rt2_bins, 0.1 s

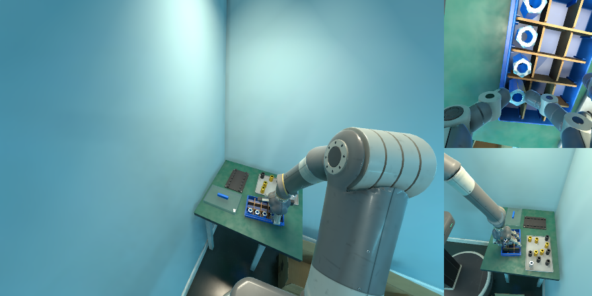R 499 54 866, 7 1 -100, 98 18 7, 18, tips 0 -22 176, 30 95 176, 0 19 178, -30 100 175. Base. Camera 22 184 1637, 75 25 -62, 32 -95 0

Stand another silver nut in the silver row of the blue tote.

0 128 128 128 128 128 128 250 128 128 128 128 128 128 128 128 128 128 128 128 128 128 128
